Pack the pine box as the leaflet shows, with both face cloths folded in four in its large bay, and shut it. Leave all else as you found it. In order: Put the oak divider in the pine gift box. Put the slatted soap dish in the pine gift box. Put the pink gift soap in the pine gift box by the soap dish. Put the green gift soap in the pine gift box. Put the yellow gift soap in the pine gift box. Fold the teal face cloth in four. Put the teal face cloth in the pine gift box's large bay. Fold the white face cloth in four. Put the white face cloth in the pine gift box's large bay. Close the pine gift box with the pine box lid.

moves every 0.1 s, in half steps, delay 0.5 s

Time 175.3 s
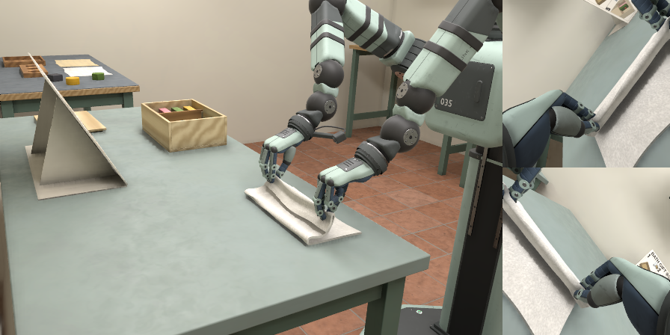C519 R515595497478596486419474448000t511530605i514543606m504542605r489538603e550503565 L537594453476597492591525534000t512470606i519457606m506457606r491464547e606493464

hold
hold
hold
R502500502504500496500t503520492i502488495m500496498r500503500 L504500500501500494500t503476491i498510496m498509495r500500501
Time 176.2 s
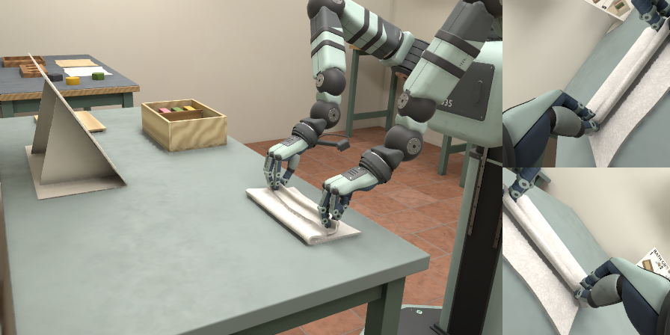C519 R517599498478597486419474448000t511530605i514543606m504542605r489538603e549506563 L539598454476597492591525534000t512470606i519457606m506457606r491464547e604495464

R514498505507500489500 L513498509505500490500i500495499m500494500
R515498507505500492500t500499500i500501500 L515498509505500490500
R517498509503500494500r500501500 L517498509503500492500
R519500510504500496500 L519498510
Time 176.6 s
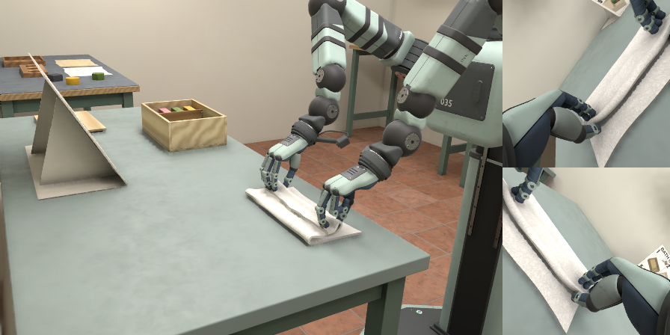C519 R519599499484598490418481446017t513525605i517554607m503555606r488556604e549504563 L541598455483598494592518535016t513475605i520446608m505446606r491465552e605494464

R523498512 L521500512502500498500
R525498512 L525500512
R527496512 L527498512
R527498514 L527496512
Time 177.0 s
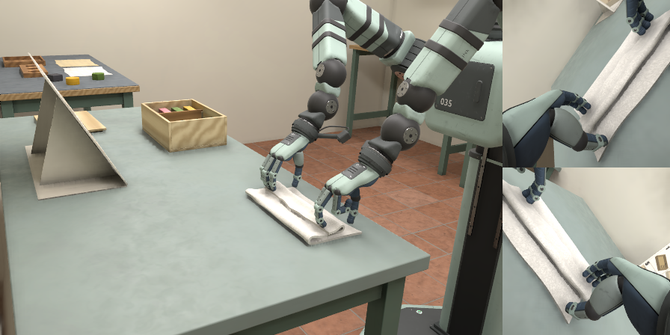C519 R521599500493600495416492446050t513508604i518571605m503570605r489570602e550503564 L543599456493600498593507535051t513493605i520429605m505429605r491466556e606492464

R527496514e501498506 L527494514
R527494514 L527494514
R527490512 L525488514
R523484510 L523484512
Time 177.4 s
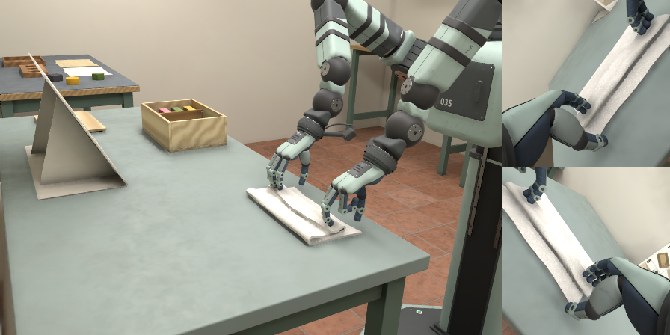C519 R526599502495600497416494446051t513508604i518571605m503571605r489571602e551501564 L548599459495600499594505535051t513493605i520429605m505429605r491466556e608490465

R519476508 L521478510
R515474507 L517476509
R510482505 L508482505
hold
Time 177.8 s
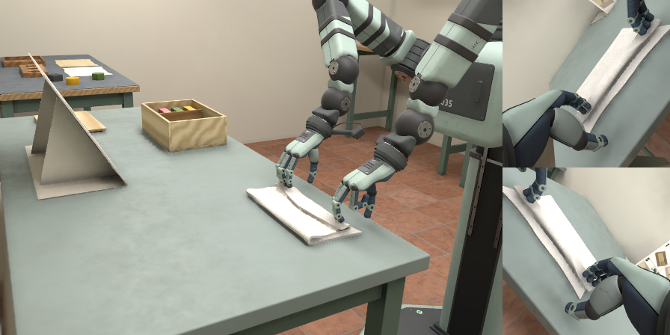C519 R530599505495600497416494446051t513508604i518571605m503571605r489571602e552500565 L552598461495600499593505535051t513493605i520429605m505429605r491466556e609488466

hold
hold
hold
R502498498 L500498498
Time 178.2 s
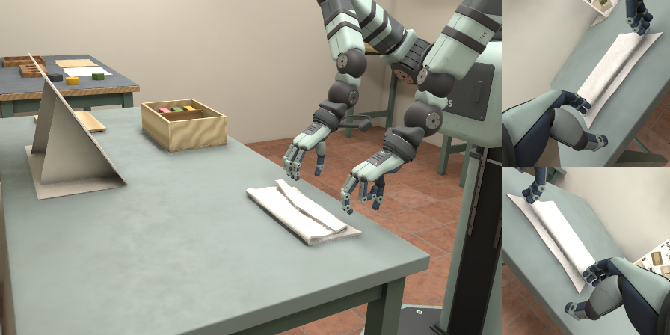C519 R535594507495600497416494446051t513508604i518571605m503571605r489571602e554496567 L557594463495600499593505535051t513493605i520429605m505429605r491466556e613484468

R497496494 L498496496500500498500
R493494489502500498500 L490494495
R489494485502498496500 L484494495502500498500
R484494481502498496500 L475494492502502496500
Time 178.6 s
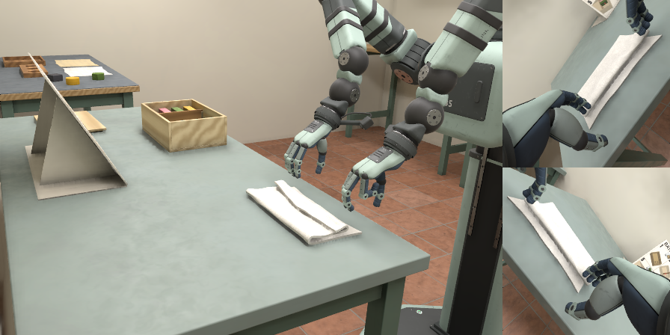C519 R535594507495600497416494446051t513508604i518571605m503571605r489571602e554495567 L557593463495600499594505535051t513493605i520429605m505429605r491466556e614483468

R478494478504498496500 L471496490501502494500
R474496474504498496500 L467498489501504494500
R471500472504496496500 L465502487501504494500
R470506475504496496500 L463508485502504496500
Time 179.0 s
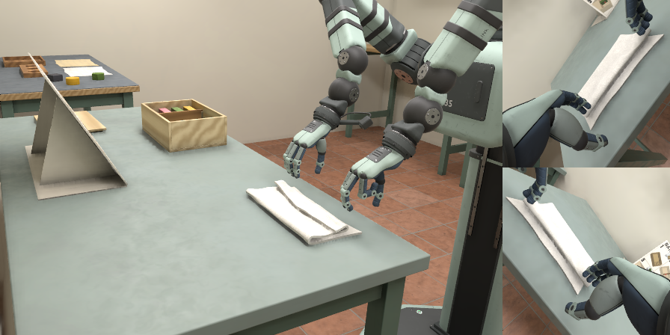C519 R534593506496600498416495446051t513508604i518571605m503571605r489571602e554495567 L556592463496600499594504535051t513493605i520429605m505429605r491466556e614483468

R470512477502496496500 L465512487502504496500
R474518482502496498500 L471520490502504498500
R481524490 L482524496
R490524495 L490524499
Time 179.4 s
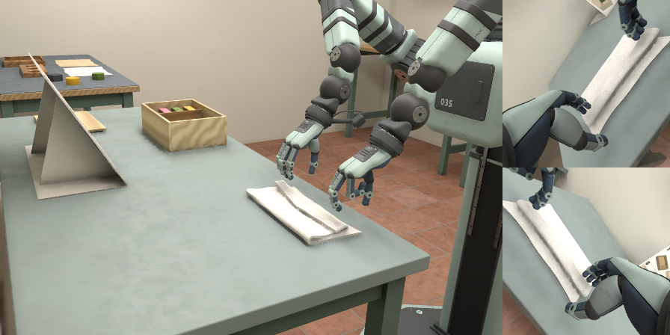C519 R530592502499600500417499444051t513508604i518571605m503571605r489571602e554496565 L550592461500600500594500534051t513493605i520429605m505429605r491466556e612485466

R496520498 L496518498500500500500
R500514500 L500514498
R502508500 L502508500
hold
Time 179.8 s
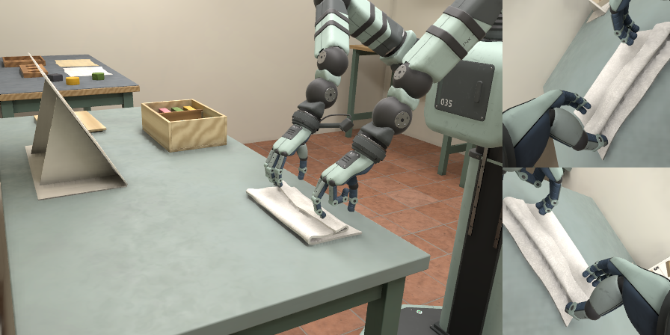C519 R523595497502600502419503442051t513508604i518571605m503571605r489571602e552500562 L542595458504600501595496531051t513493605i520429605m505429605r491466556e608490464

hold
L502500500
R502500502500500498500
hold
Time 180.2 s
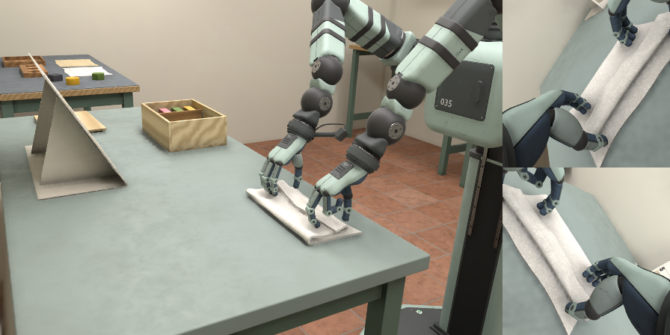C519 R521600496502600502419503442051t513508604i518571605m503571605r489571602e551503560 L541599458504600502595496530051t513493605i520429605m505429605r491466556e606493463

hold
R504498502 L504498502
R506498501 L506498503
R510498503 L510498503
R512500505 L512498505
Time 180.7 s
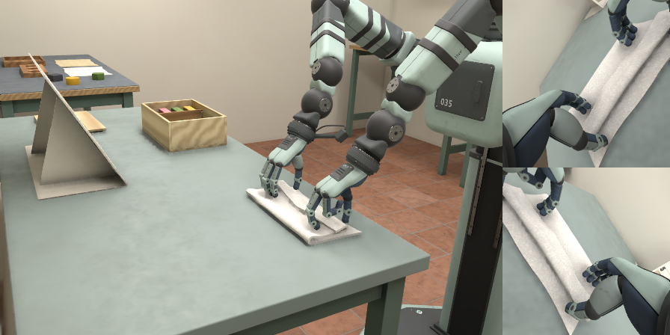C519 R521600496502600502419503442051t513508604i518571605m503571605r489571602e550504560 L541600458504600502595496530051t513493605i520429605m505429605r491466556e605494463

R515498507 L515498507
R517498509 L517500509
R521500510 L521500510
R519500510e497502506 L521500510
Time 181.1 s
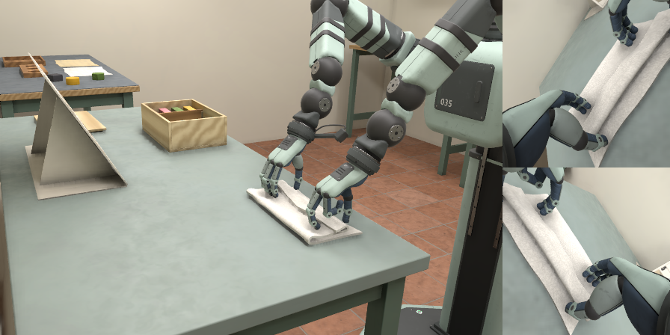C519 R522600496503600502419503442051t513508604i518571605m503571605r489571602e550504560 L541600458504600502595496530051t513493605i520429605m505429605r491466556e605494463

R521500510 L521498510
R521500510 L519498510
R521500510 L521500510
R521500510 L521500508
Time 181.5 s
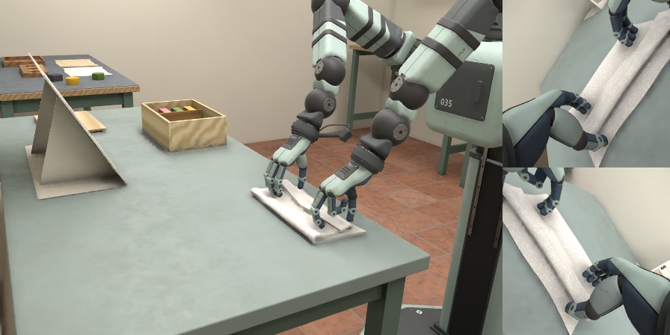C519 R524600497503600502419503442051t513508604i518571605m503571605r489571602e551503561 L543600459504600502595496530051t513493605i520429605m505429605r491466556e606493464

R519500510 L521500510
R519498510 L519500510
R519498510 L519498510
R521498510 L521498510
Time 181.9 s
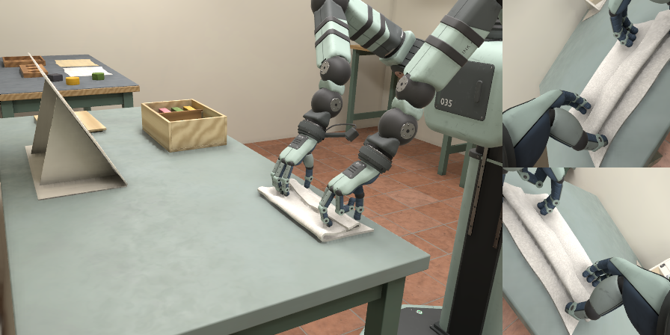C519 R528600499503600502419503442051t513508604i518571605m503571605r489571602e551502562 L547600461504600502595496530051t513493605i520429605m505429605r491466556e607491464

R521498508 L521498508
R521500508 L521500508
R521500508 L519498510
R521498510 L521500510
